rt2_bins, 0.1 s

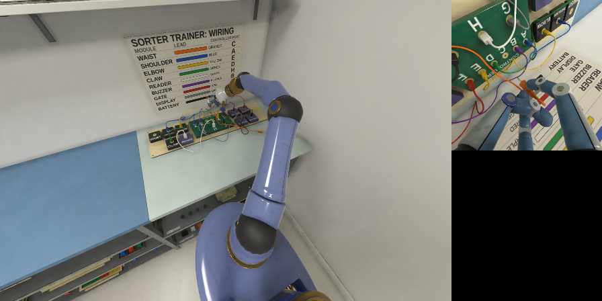R 721 -136 166, 58 46 -67, 53 41 74, 18, tips 0 28 99, 11 1 143, -11 1 143. Base. Camera 9 117 654, 57 -28 -77, -44 -90 0

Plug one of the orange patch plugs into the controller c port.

0 133 131 115 128 128 128 249 128 128 128 128 128 128 128 128 128 128 128 128
